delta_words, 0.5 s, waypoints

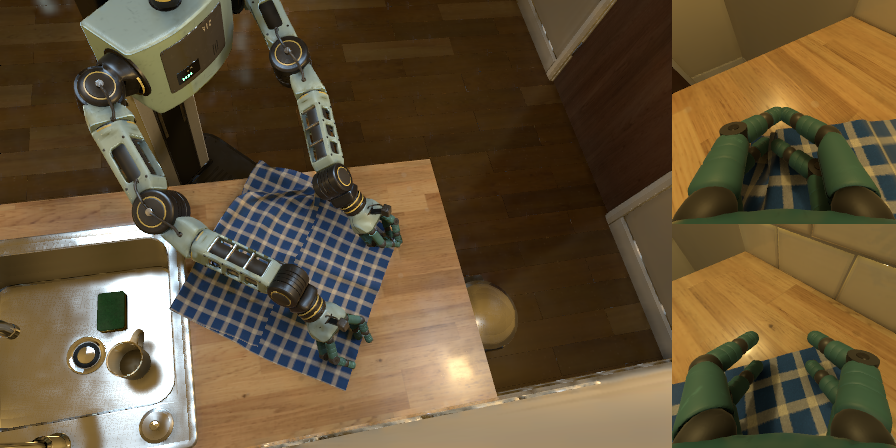R 165 1104 173, 68 57 -46, -57 0 -82, 50, tips 19 -34 132, 19 32 132, -19 33 132, -19 -33 132. L 258 1103 426, 70 60 -38, -47 -2 -88, 0, tips 19 2 131, 19 -7 132, -19 -22 129, -19 -7 126. Camera 2048, 10 92 39, 99 -11 0

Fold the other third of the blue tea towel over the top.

R down 3 near 2 tipaway 0 open 9t500497500i500505499m500505499r500494500 L down 3 tipaway 0t500470477i500544462m500536480r500472473
